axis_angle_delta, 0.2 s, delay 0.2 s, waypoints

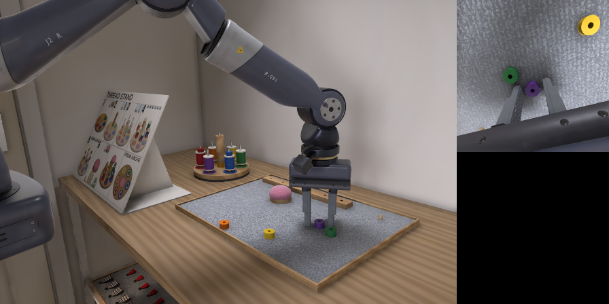R 558 -340 23, 0 0 -100, -42 91 0, 33. Base. Camera -19 -650 333, 70 67 -25, 68 -73 -5

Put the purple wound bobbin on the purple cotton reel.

rotation: -0.04 -0.12 -0.99 0.5; gripper: 3.2
base: -0.1 0.1 0.0
